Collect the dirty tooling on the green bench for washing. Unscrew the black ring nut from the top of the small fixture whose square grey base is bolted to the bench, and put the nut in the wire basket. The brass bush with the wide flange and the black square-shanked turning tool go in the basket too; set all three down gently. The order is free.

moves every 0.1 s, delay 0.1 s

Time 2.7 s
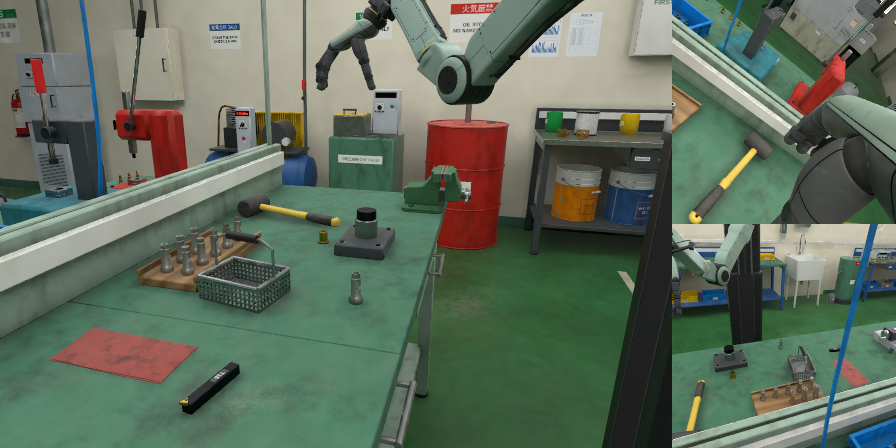C517 R507506578500600500404500529115t519487648i527625649m505626650r484626645e570502516

hold
Rm500498500
Ri497500500m500477498r500488501
Ri495500500m501448482r500451492
Ri493500499m502435455r502430465
Rm502452449r503439437
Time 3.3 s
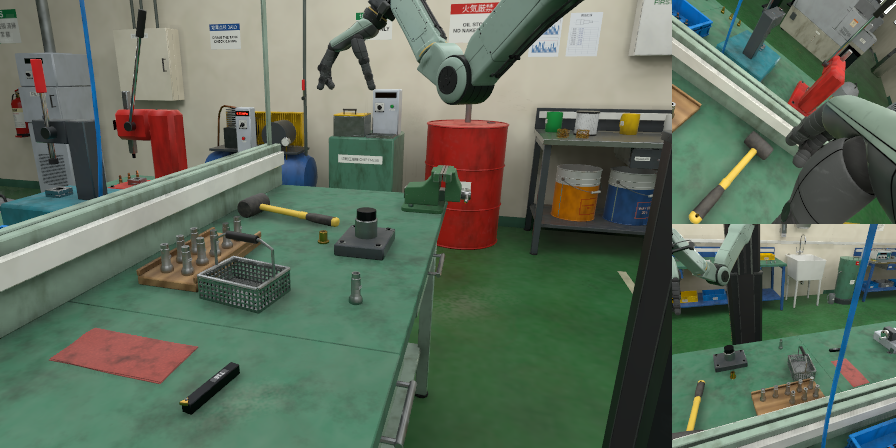C517 R507506578500600500404500529099t519487648i524624649m506587641r483593644e570502516

Rm502479463r504471444
Rm501495485
Rm501498492r500500491
Ri499500500m500500494
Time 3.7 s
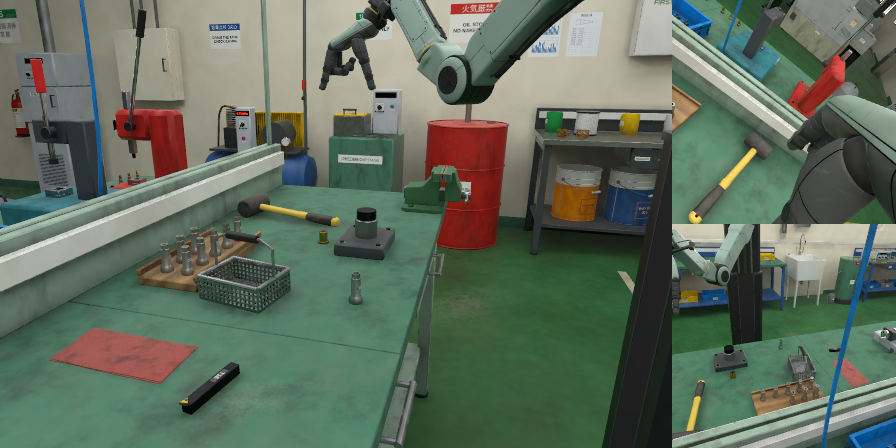C517 R507506578500600500404500529081t520487647i520621650m508553595r487549581e570502516

R499505496500503501500t500503501i500497500m500500496
R498513490500508503500t500507501i500494500
R497522483500513505500t500510501i500491500
R496530477501518507500t500511501i500491500
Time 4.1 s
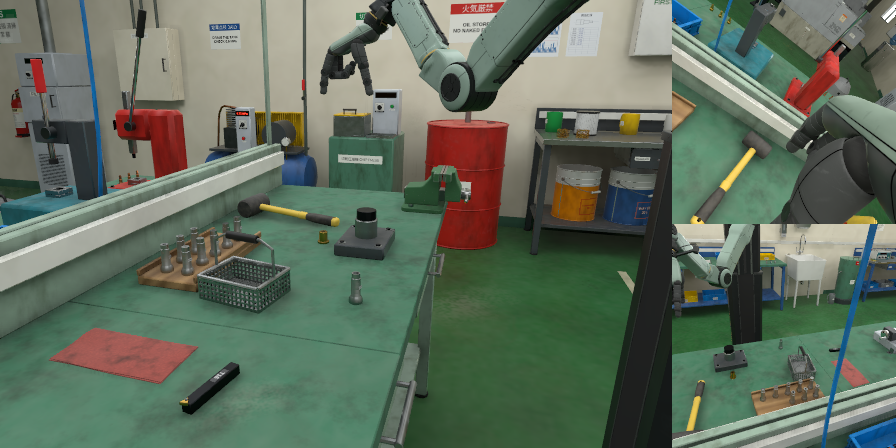C517 R507509576497600500407497537073t520492649i520615650m508553590r487548580e571506513

R495536472501521508500t500510500i500490500
R495538470501522508500t500511500i500489500
R495539471500522508500t500510500i500489500
R495540470498523508500t500510500i500489500
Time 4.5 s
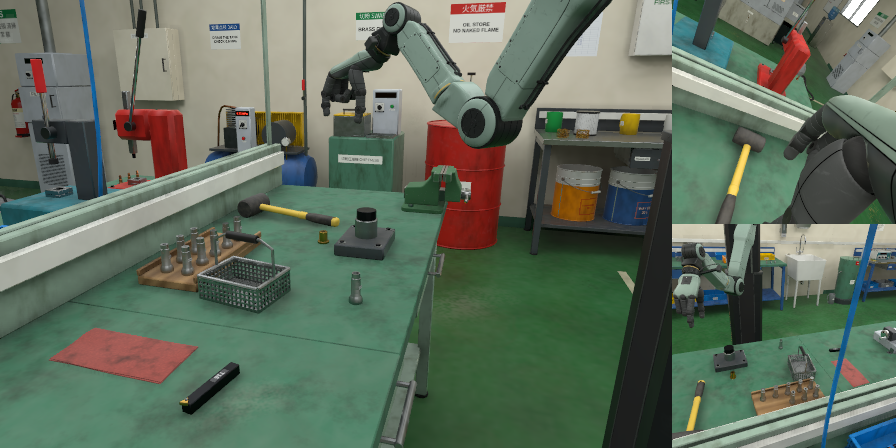C517 R504525564485599504425487565053t520505649i520602650m508553590r487548580e577522492

R495541470495522507500t500510500i500489500
R494541471491521507500t500509500i500489500
R494541472489521507500t500509500i500495500
R494541472488520507500t500510500i500495500
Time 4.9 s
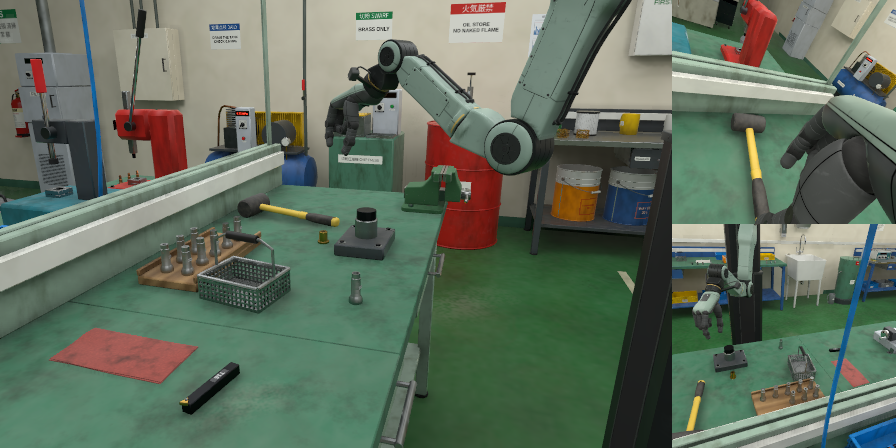C517 R501543550475597500453488587035t520517649i520589650m508553590r487548580e585531472

R495538474489518506500t500500499
R496530478491515505500t500508499i501486498m500500498r500500498
R498521485494511504500t500501500i500499500m500500499r500500499
R499509493t500504500m500500501
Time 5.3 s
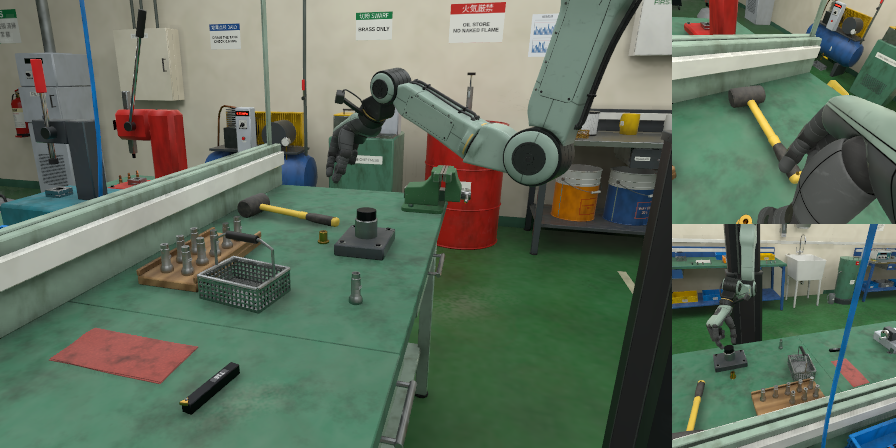C517 R499558539466594493477499597024t520524648i520581649m508552589r487549579e591534463

Rt500502500m500500501r500500501
Rt500502500
R500500501
R500502500
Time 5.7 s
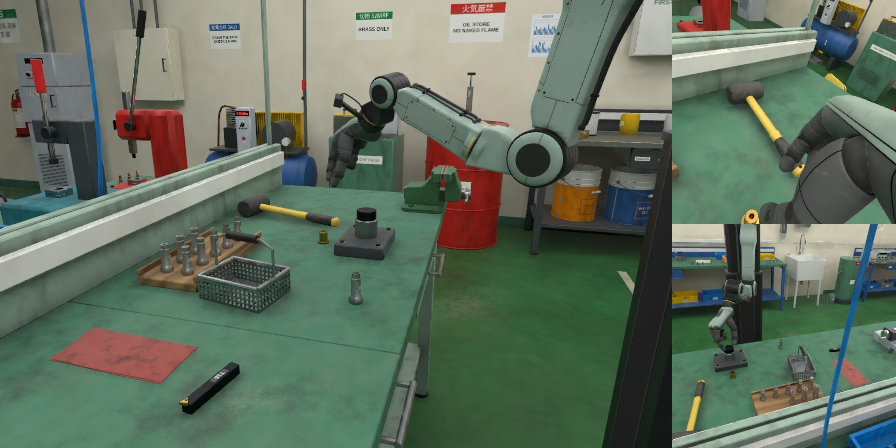C517 R499560539465593493480500598023t520526649i520585650m508552590r487548580e592534461

R500508500e499508501
R500516500e499517501
R500522500e500521500
R500524500e500520500
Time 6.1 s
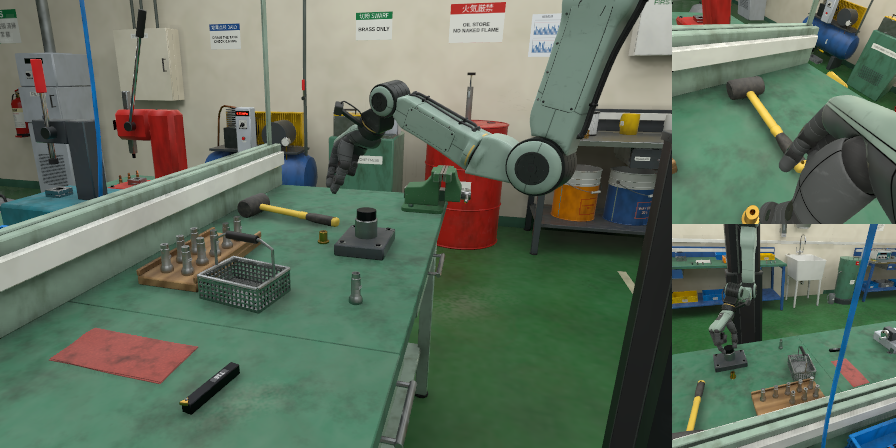C517 R499565539465593493480500598023t520527649i520585650m508552590r487548580e592538461

R500523500e500520500
R500517500e499520501
R500508500e498514501
hold
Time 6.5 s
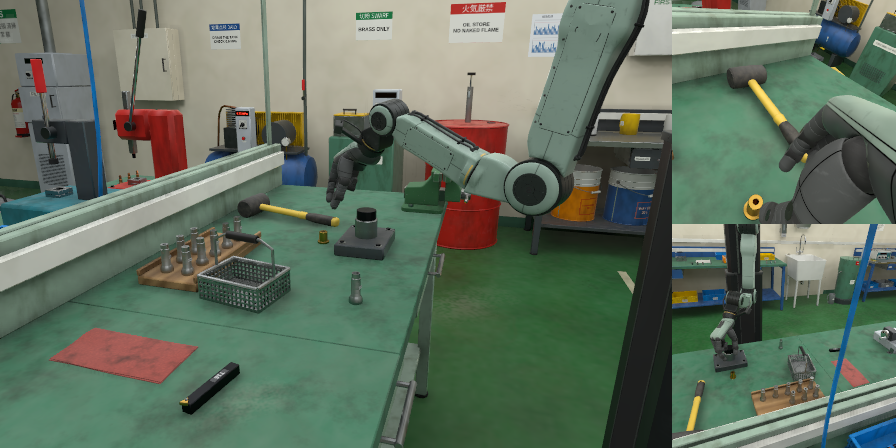C517 R499574539465593493480500598023t520527649i520585650m508552590r487548580e592547461

hold
hold
hold
R497509500i500499500
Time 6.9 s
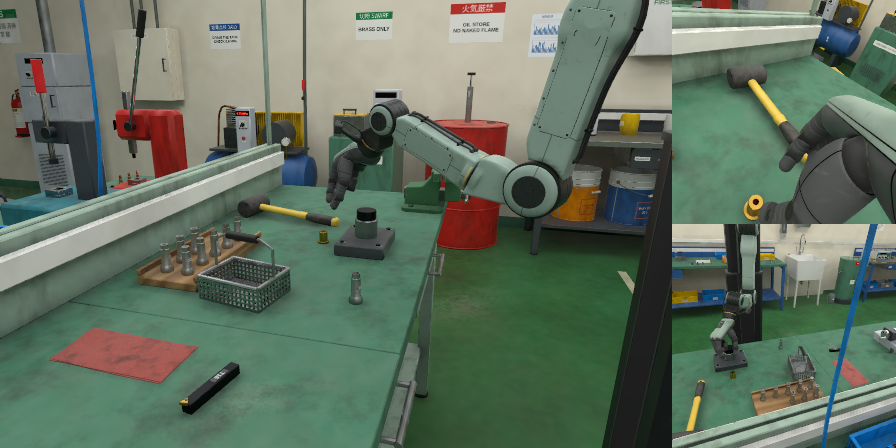C517 R499574539465593493480500598023t520527649i520585650m508552590r487548580e592548461

R494518500t500502500i500497500
R492526500t500506499i500493499m500500498r500500498
R491529501t500501500i500498500m499500500r499500500
R493525501i499501500m500500501
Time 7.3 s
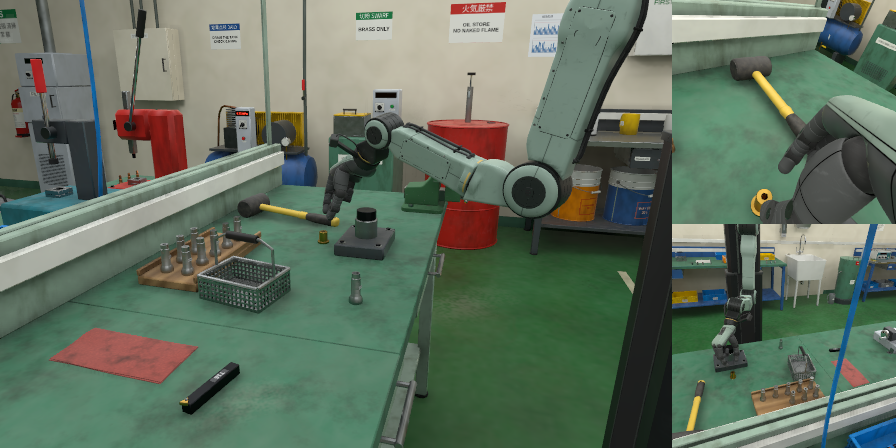C517 R496583539465593493479500598018t520530648i520581650m508552588r487549579e591548461

R495519500500500500500r500500501
R497515500
R498513500i500501500
R498513499
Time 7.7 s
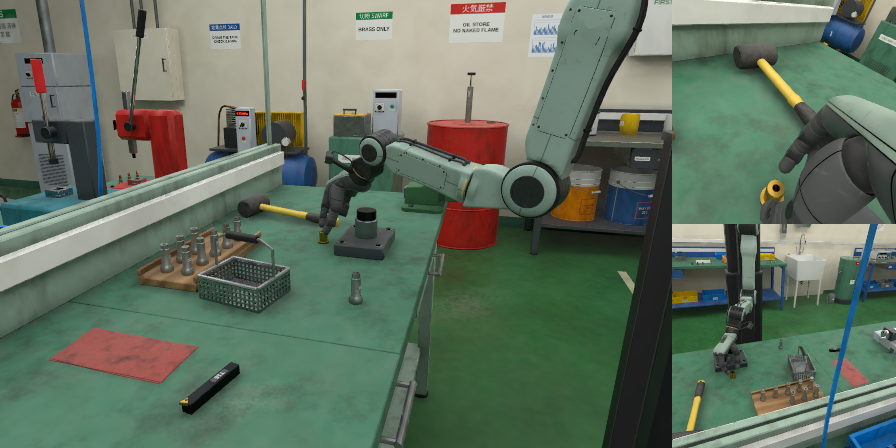C517 R494591539465593493479500598021t520528649i520584650m508552590r487549580e591548461

R498512499
hold
R500501500
hold
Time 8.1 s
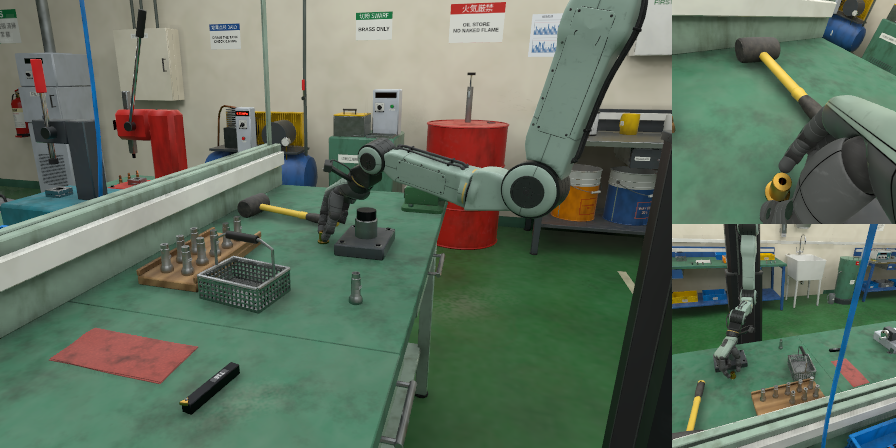C517 R493595539465593493480500598021t520528649i520584650m508552590r487549580e591548461

hold
Rt499503500i500496500
Rt500507500i501492500
Rt500510500i501490500
Rt500511500i501492500
Rt500503500i501494500
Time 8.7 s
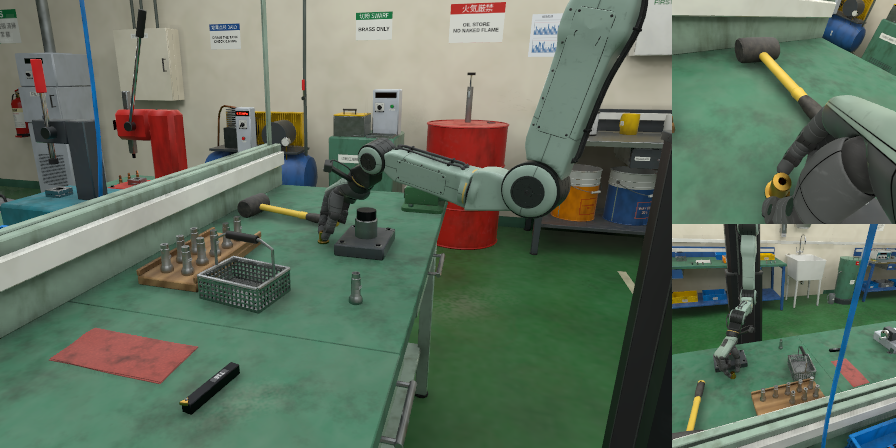C517 R493595539465593493480500598012t520534649i521578650m508552590r487549580e591548461

Rt500499500i500498500
Rt500505498i501491497m500500498r500500498
R500501500t501514496i502485495m500499496r500500496
Rt502519494i503482494
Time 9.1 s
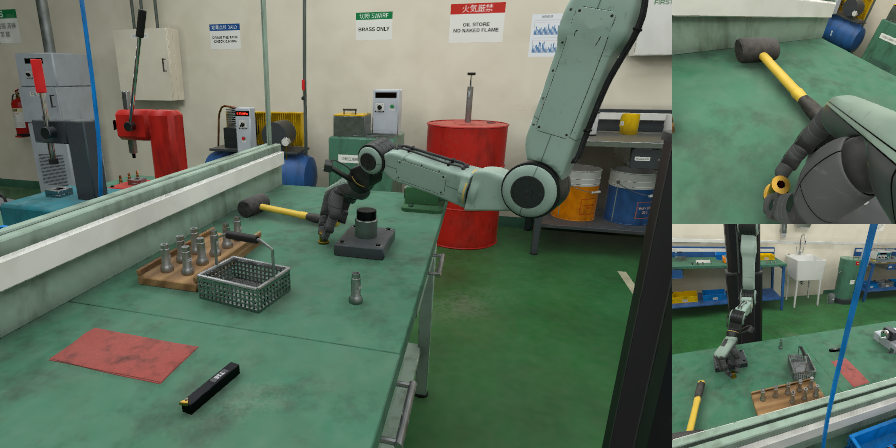C517 R493595539465593493480500598007t519536649i521574650m508552590r487549579e591548461

Rm500500496r500500496
Rt502519494i503483494m500500496r500500497
Ri503482494m500500496r500500497
Rm500500496r500501497
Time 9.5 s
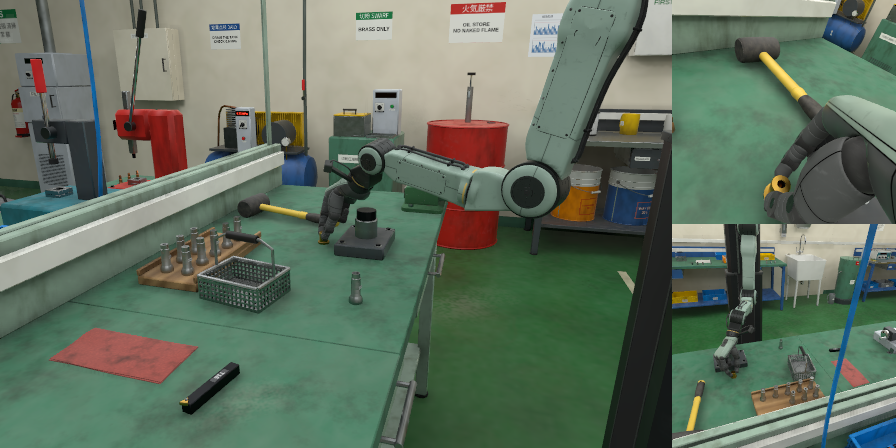C517 R493595539465593493480500598005t520538648i521572650m508552584r487549574e591548461

hold
Rm500500496r500501497
R500495500
R500487500m500500497r500501497
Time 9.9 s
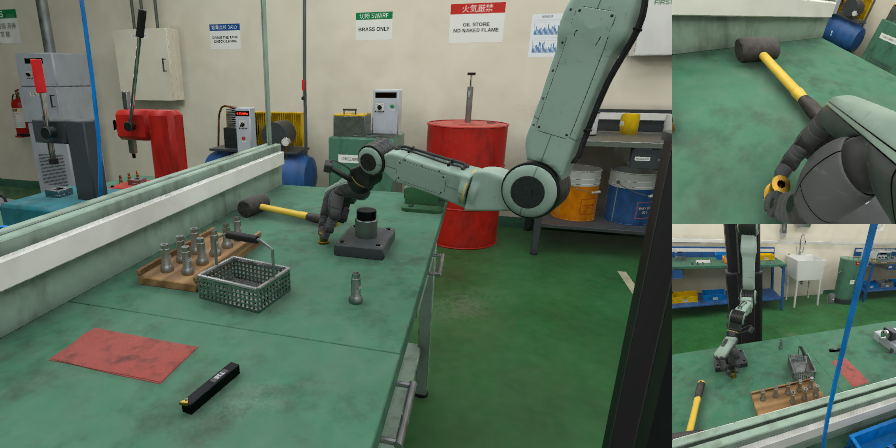C517 R493595539465593493480500598005t520538648i522572650m508552580r487550571e591548461

R499477499
R499468497m500501498r500501498
R495467490501497500500
R489473480503492501500
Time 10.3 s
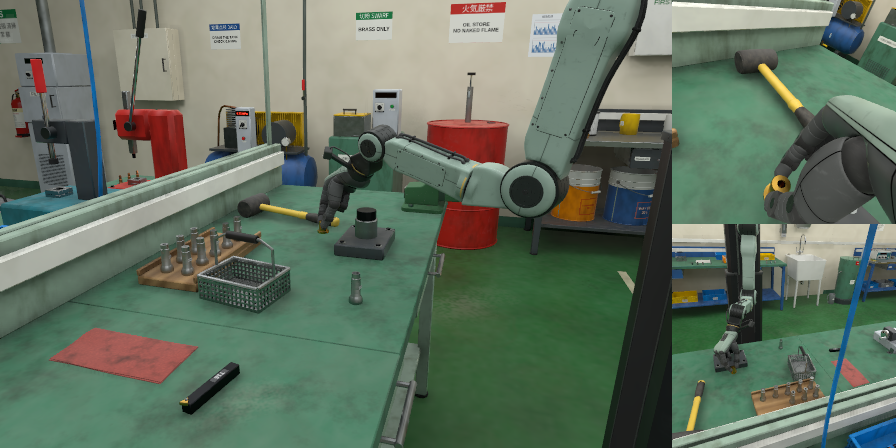C517 R493585538465593493480500598005t520538648i522572650m508552577r487551568e590548462

R483481469505488502500
R480489461507485503500
R478493457508483503500
R477493456507483503500
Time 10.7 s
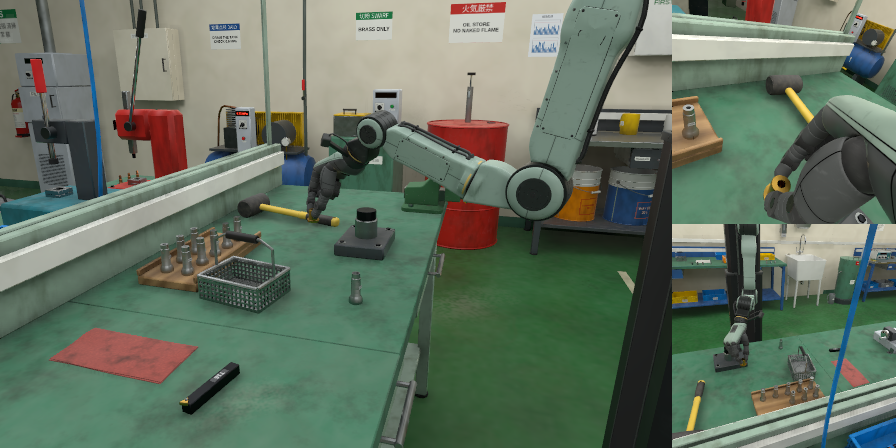C517 R486576526464593494464491593005t519538648i522572650m508553576r487551568e592549458

R477493457504483504500
R478494458500481506500
R478494459495480508500
R478494461491479509500
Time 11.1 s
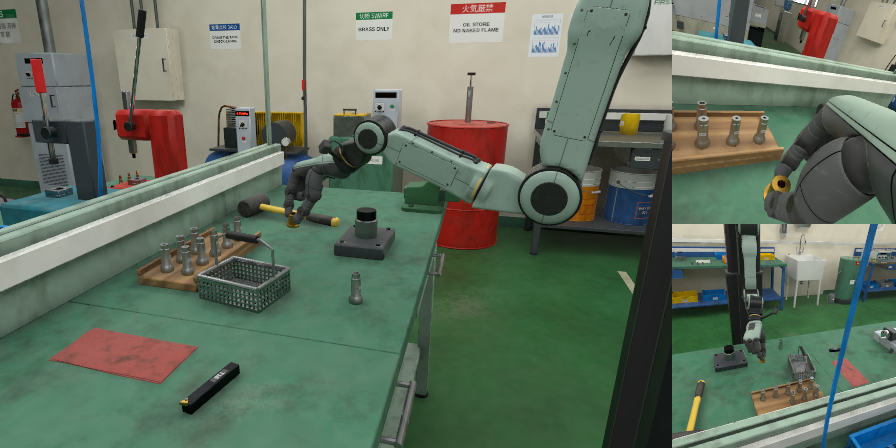C517 R476574506460591491441482579005t519538648i522572650m508553576r487551568e595549455

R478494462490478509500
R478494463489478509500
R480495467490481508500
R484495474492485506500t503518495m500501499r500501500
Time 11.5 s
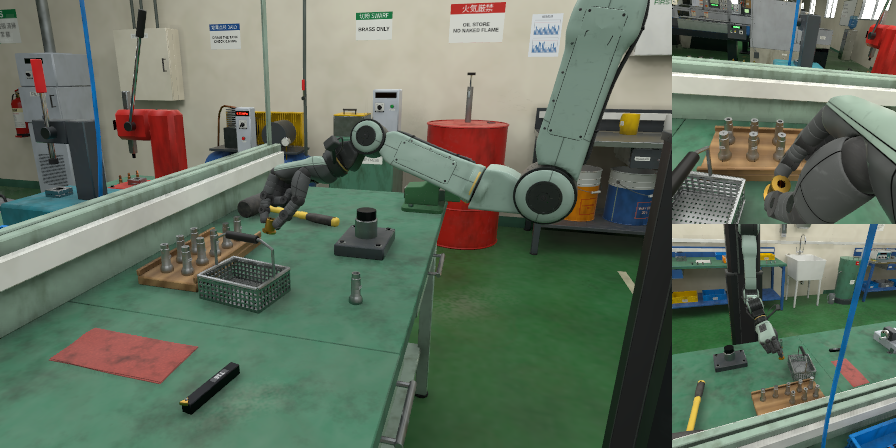C517 R466571487457583465420483558005t519538648i522572650m508553576r487551568e592549456

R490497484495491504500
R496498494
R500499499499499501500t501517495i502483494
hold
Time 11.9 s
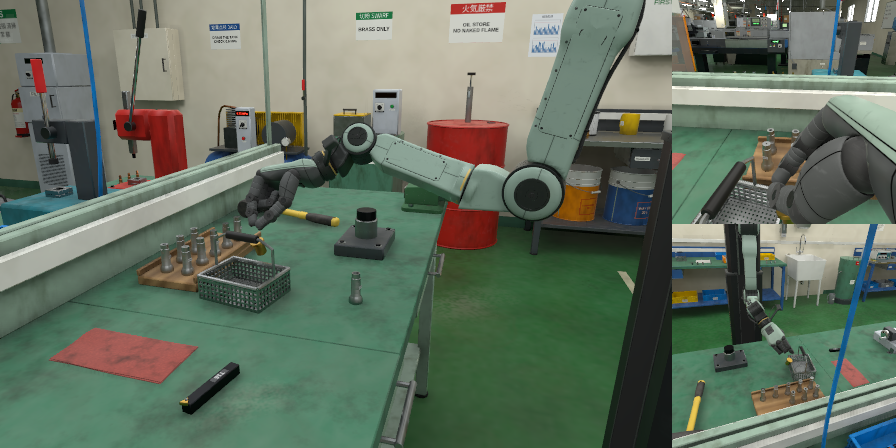C517 R461569479458578453414482547000t521548646i523562647m508554575r487552567e589548458

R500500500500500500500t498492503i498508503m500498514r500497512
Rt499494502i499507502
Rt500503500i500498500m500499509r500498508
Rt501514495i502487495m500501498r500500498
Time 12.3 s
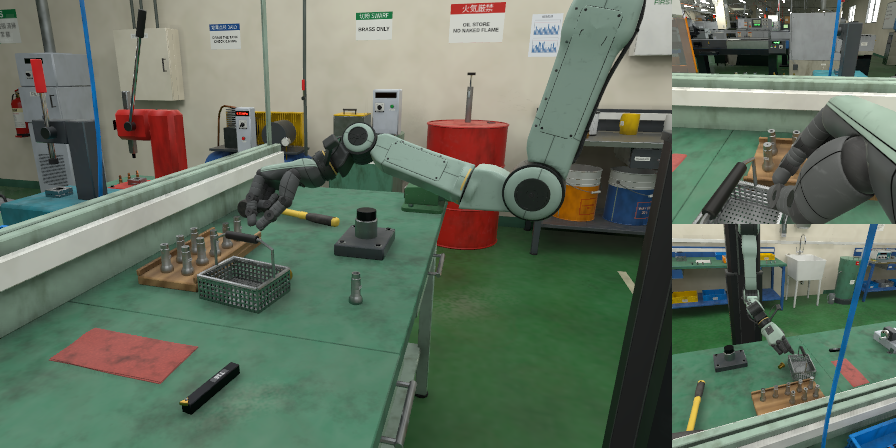C517 R461569479458578453414481547000t519544648i522567649m508552586r487549576e589548458

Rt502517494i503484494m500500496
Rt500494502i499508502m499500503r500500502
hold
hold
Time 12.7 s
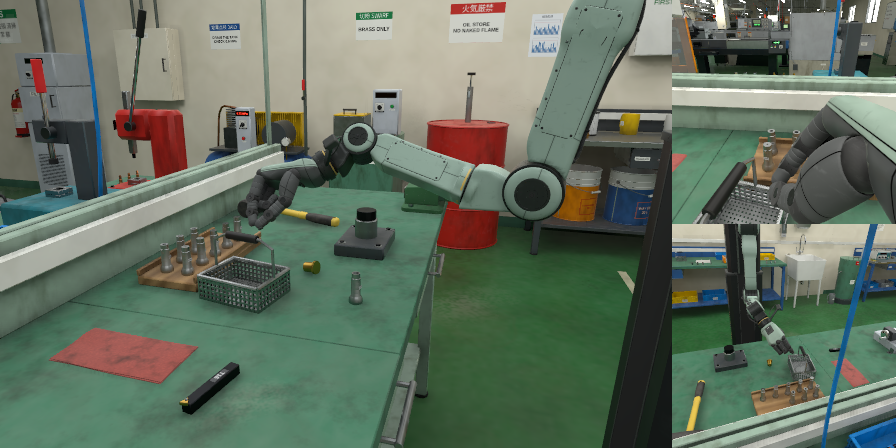C517 R461569479458578453414481547000t520548647i523563648m508552585r487549576e589548458

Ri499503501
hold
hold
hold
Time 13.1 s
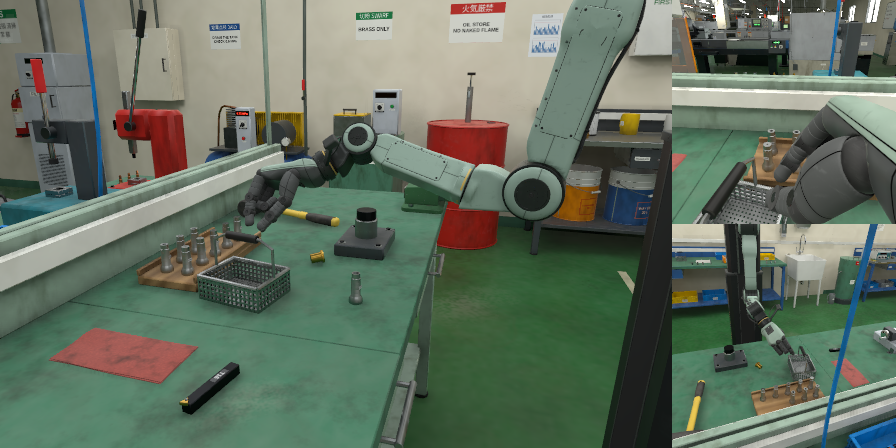C517 R461569479458578453414481547000t520542649i521570650m507552590r487549579e589548458

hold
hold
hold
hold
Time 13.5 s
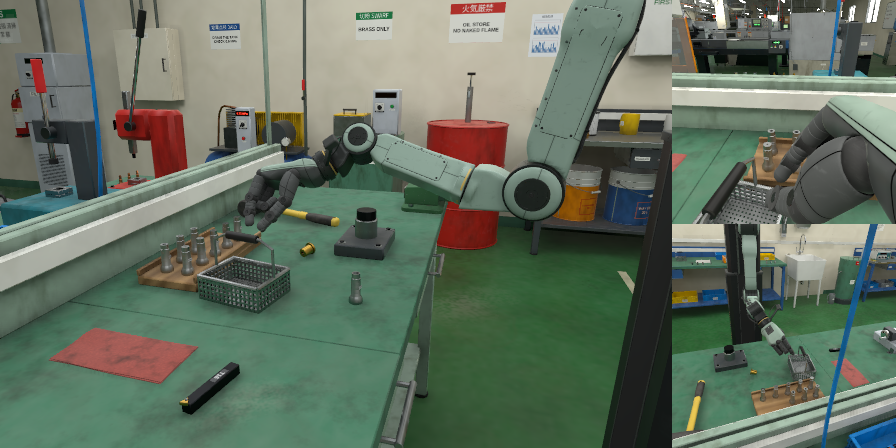C517 R461569479458578453414481547000t520542649i521570650m507552590r487549579e589548458

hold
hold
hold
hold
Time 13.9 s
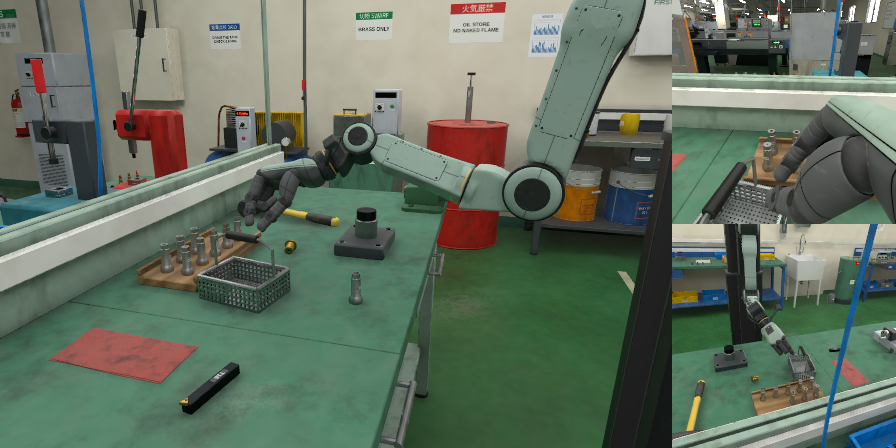C517 R461569479458578453414481547000t520542649i521570650m507552590r487549579e589548458

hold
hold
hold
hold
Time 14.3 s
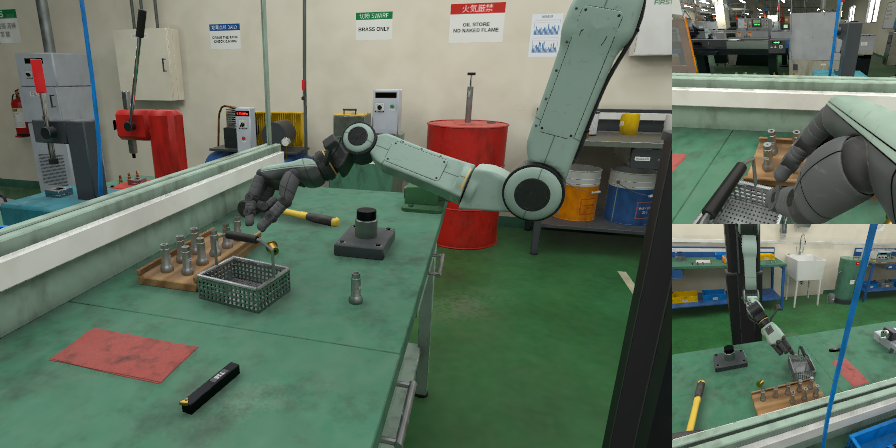C517 R461569479458578453414481547000t520542649i521570650m507552590r487549579e589548458

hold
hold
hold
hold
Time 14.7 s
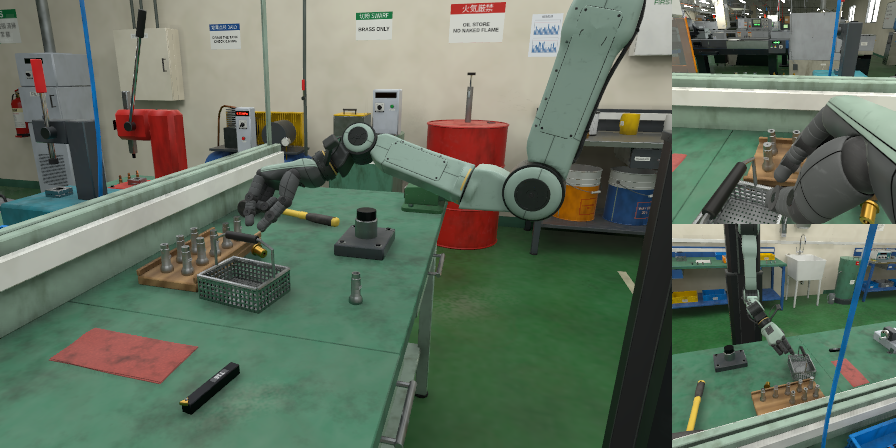C517 R461569479458578453414481547000t520542649i521570650m507552590r487549579e589548458

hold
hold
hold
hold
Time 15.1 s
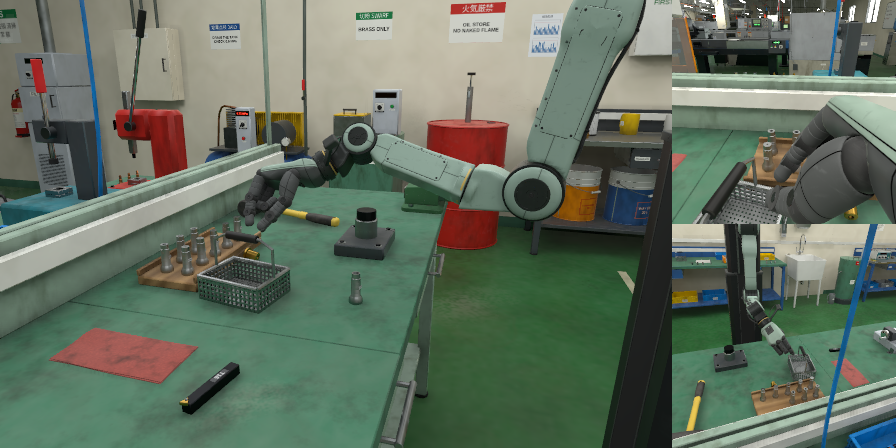C517 R461569479458578453414481547000t520542649i521570650m507552590r487549579e589548458

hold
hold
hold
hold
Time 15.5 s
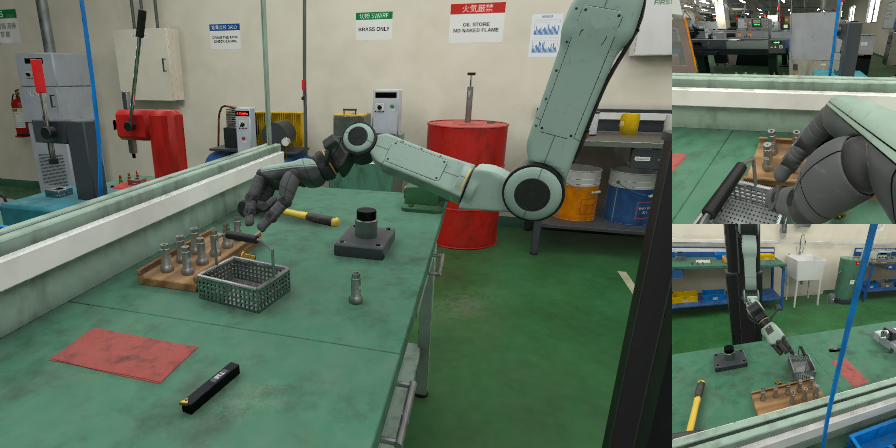C517 R461569479458578453414481547000t520542649i521570650m507552590r487549579e589548458

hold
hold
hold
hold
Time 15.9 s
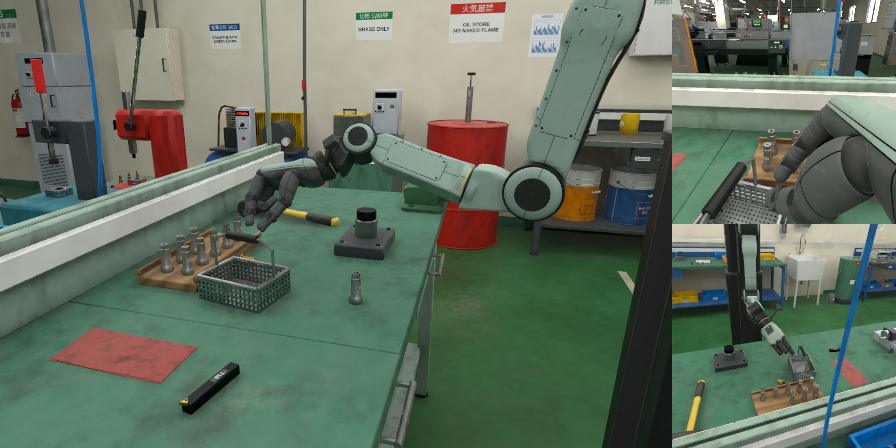C517 R461569479458578453414481547000t520542649i521570650m507552590r487549579e589548458

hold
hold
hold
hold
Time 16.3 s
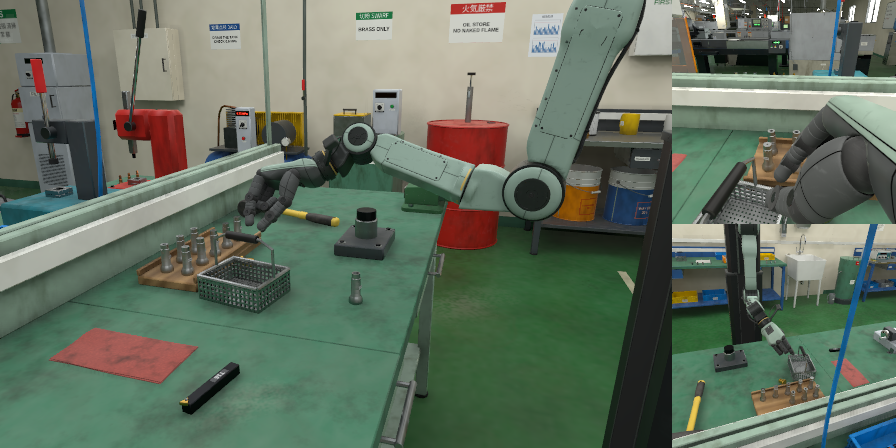C517 R461569479458578453414481547000t520542649i521570650m507552590r487549579e589548458

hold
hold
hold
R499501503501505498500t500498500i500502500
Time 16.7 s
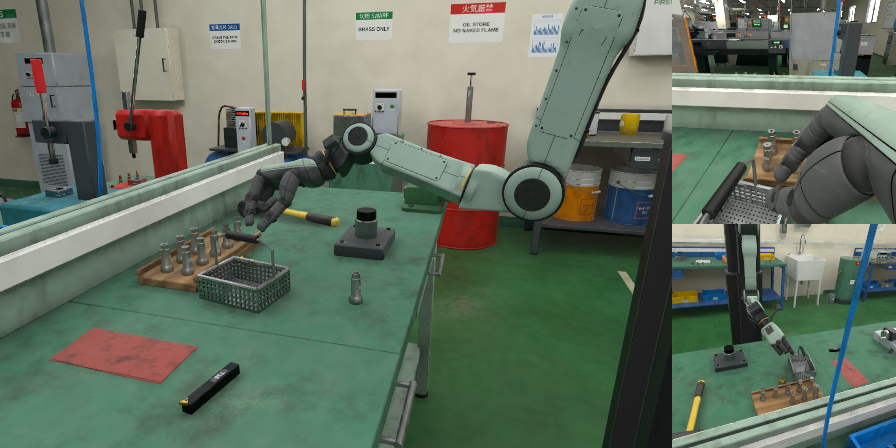C517 R461569479458578453414481547000t520542649i521570650m507552590r487549579e589548458

R498502506501510496500t499494500i499506500
R497503509502515494500t500491500i499509500
R497504512503520492500t500489500i499511500
R496504513503522492500t500491500i499510500
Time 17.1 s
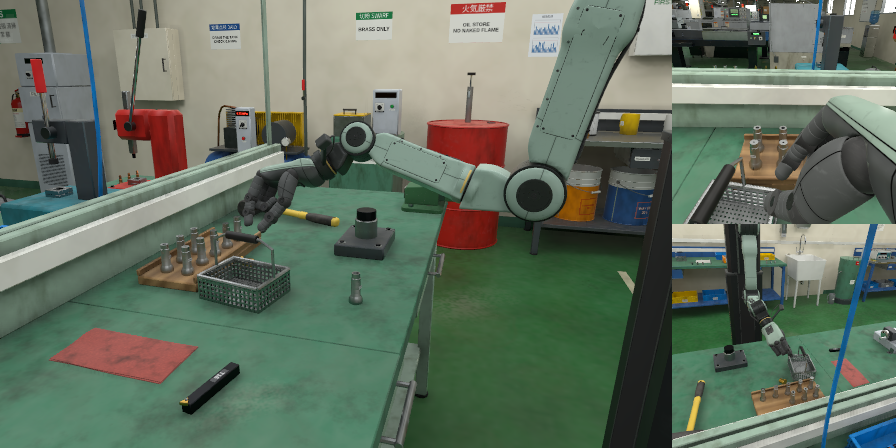C517 R460570482456581460420486558008t519537649i521575650m507552590r487549579e589548457

R495504514503522492500
R495504515501523491500i499503500
R494504515500524490500
R494504515500523490500
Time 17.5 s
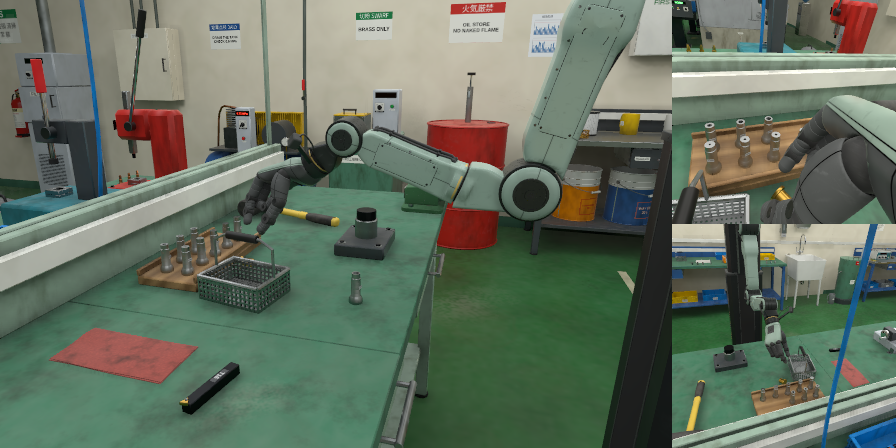C517 R458572489456587478443493582021t519528649i520584650m507552590r487549579e584547456

R494504514500522490500
R496503511500518492500
R497502508500512495500
R498501505500507497500
